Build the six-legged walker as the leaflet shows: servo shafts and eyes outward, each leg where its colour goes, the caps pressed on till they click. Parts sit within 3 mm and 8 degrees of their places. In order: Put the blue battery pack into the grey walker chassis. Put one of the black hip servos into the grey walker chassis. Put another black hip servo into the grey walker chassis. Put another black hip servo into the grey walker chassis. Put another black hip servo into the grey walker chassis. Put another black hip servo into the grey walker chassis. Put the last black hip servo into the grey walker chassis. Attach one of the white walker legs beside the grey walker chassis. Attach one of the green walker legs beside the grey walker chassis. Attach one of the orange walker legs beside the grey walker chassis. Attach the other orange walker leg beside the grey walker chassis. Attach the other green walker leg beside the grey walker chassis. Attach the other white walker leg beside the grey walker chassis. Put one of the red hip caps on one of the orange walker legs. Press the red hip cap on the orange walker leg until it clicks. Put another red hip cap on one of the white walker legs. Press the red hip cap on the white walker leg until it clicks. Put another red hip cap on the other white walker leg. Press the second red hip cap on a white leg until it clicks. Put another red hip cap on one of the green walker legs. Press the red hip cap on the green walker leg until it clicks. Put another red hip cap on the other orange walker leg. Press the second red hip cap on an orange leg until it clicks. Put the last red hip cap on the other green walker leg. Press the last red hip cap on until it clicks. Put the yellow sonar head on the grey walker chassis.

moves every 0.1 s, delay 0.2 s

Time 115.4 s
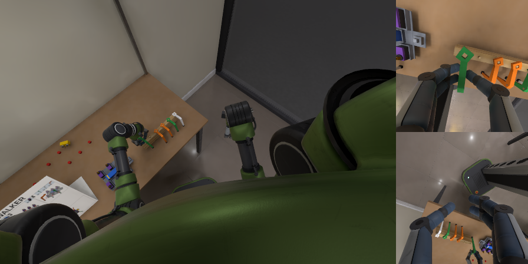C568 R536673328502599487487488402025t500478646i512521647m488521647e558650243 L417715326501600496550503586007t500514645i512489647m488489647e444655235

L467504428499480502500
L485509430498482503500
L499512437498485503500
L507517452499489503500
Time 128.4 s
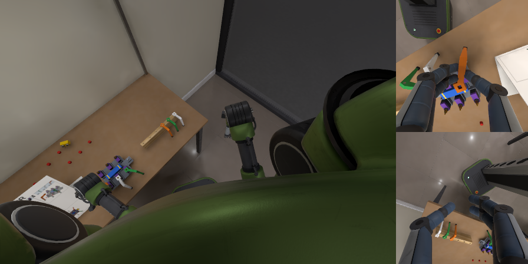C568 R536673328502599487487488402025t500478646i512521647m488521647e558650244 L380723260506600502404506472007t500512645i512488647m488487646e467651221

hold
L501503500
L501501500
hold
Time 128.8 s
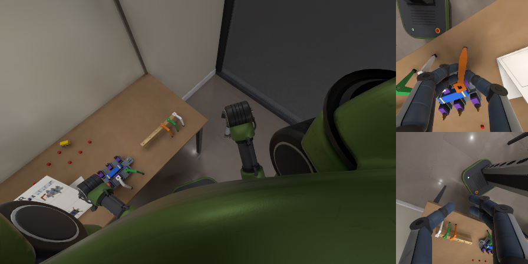C568 R536673328502599487487488402025t500478646i512521647m488521647e558650244 L380726260505600502404506472007t500512645i512488647m488487646e467651221

Lt500492497i500509496
L500500499
hold
hold
hold
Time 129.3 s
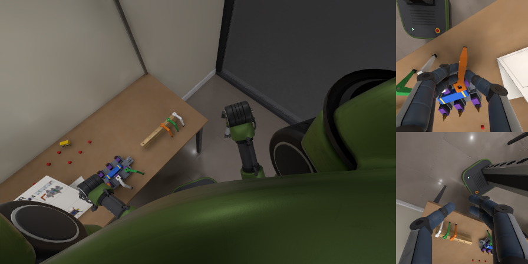C568 R536673328502599487487488402025t500478646i512521647m488521647e558650244 L380727260505600502404506472007t500512645i512488647m488487646e467651221

hold
hold
L501500500
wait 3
L500497501494498499500
L499496502489497498500
L499497502489497498500
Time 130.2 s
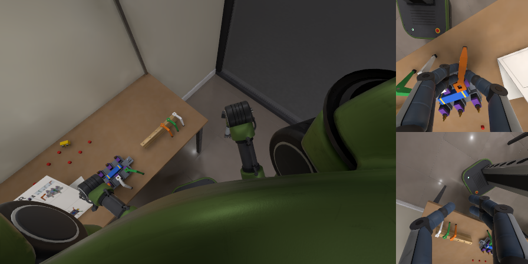C568 R536673328502599487487488402025t500478646i512521647m488521647e558650244 L380727260506600500404506471007t500512645i512488647m488487646e466651221

L499501500
L500504499
L500505499
L501504499
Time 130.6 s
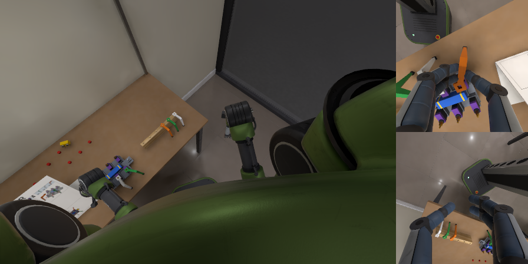C568 R536673328502599487487488402025t500478646i512521647m488521647e559650244 L380727260508599491405504468007t500512645i512488647m488487646e462652222

L501504499
L500504499
L500505500
L500506500
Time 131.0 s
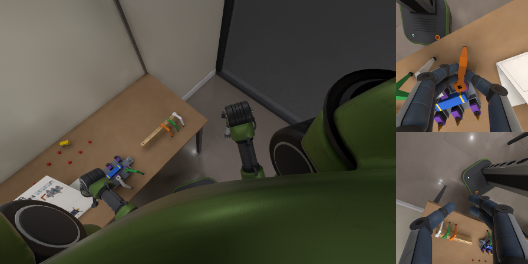C568 R536673328502599487487488402025t500478646i512521647m488521647e558650244 L380728260508599491405504468007t500512645i512488647m488487646e461652223

L500506500
L500505500
hold
hold
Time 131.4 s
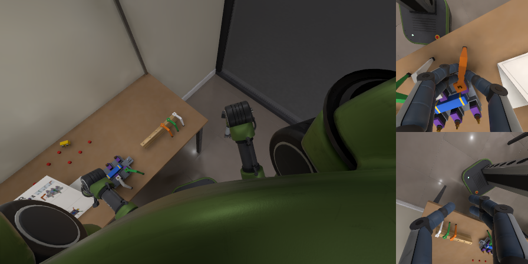C568 R536673328502599487487488402025t500478646i512521647m488521647e558650244 L380730260508599491405504468007t500512645i512488647m488487646e461653223

hold
Lt500496499i500505499m500504499
Lt500499500i500501500m500501500
Lt500501500i500498500m500498500
L501500499t500503500i500497500m500497500
Lt500504500i500496500m500496500
Lt500507500i500495500m500495500
Lt500505500m500497500
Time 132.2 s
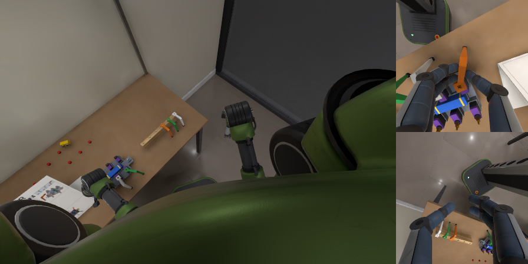C568 R536673328502599487487488402025t500478646i512521647m488521647e558650244 L380730260508599491405504468012t500514646i512485647m488485647e461653223

hold
hold
hold
hold
hold
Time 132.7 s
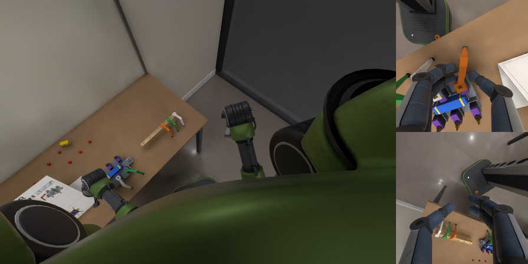C568 R536673328502599487487488402025t500478646i512521647m488521647e558650244 L380730260508599491405504468021t500520646i512481647m488481647e461653223

L500496500
L500492500t500502500i500499500m500498500
L500484500
L501477500
L504470504500498500500
L509467511500497500500
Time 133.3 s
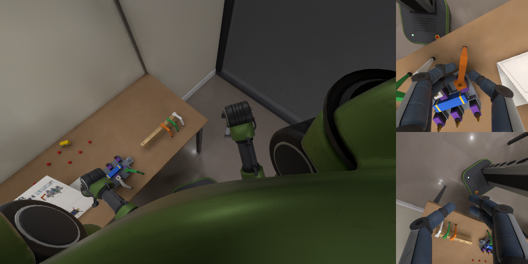C568 R536673328502599487487488402025t500478646i512521647m488521647e558650244 L380727260508599491405504468024t500521646i512480647m488480647e462652222

L518470526501495500500
L528475540503494499500
L537483553504494498500
L543489560505494497500
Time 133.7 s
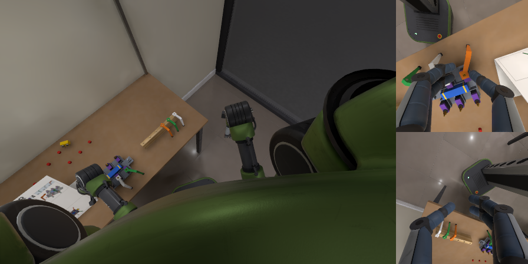C568 R536673328502599487487488402025t500478646i512521647m488521647e558650244 L384717266508599492407504464025t500522646i512480647m488479647e460652220

L546494564505494497500
L547496565505494497500
L548497565505494497500
L549498565505494497500
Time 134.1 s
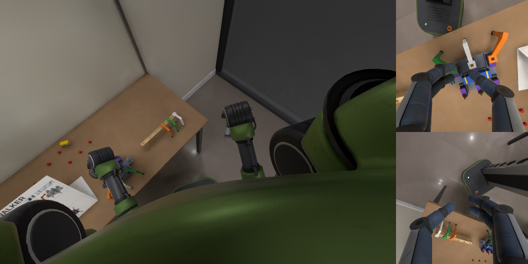C568 R536673328502599487487488402025t500478646i512521647m488521647e558650244 L398713287510600498410508458025t500522646i512480647m488479647e451654222

L549498565505494498500
L549498565505493498500
L549498565505493498500
L549499565505493498500
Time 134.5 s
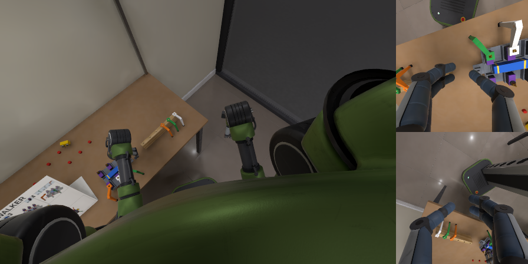C568 R536673328502599487487488402025t500478646i512521647m488521647e558650244 L414712309511599504413512452025t500522646i512480647m488479647e445655234

L549499564505493499500
L550500564504492499500
L550502563503490500500
L548506561501488501500
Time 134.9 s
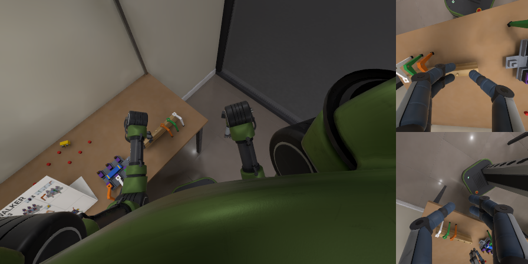C568 R536673328502599487487488402025t500478646i512521647m488521647e558650244 L431712332511599510417515446025t500522646i512480647m488479647e444653252

L540512549497486502500
L530516535494486503500
L518517519493487503500
L509515508494490503500
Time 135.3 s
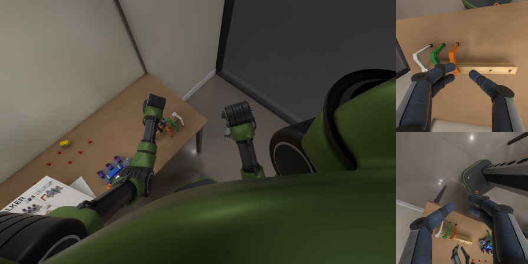C568 R536673328502599487487488402025t500478646i512521647m488521647e558650243 L446715352508599510426513434025t500522646i512480647m488479647e448645275

L503514501496494502500
L500514498
L499513498
L500509499
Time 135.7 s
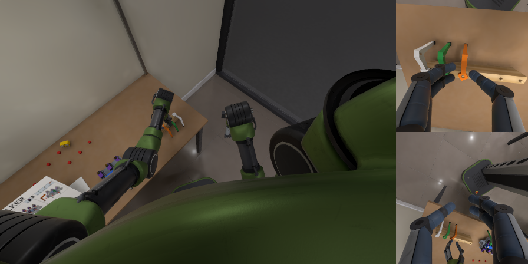C568 R536673328502599487487488402025t500478646i512521647m488521647e558650243 L449721355503600504433505426025t500522646i512480647m488479647e450640284

L500505499
L500502499
hold
hold
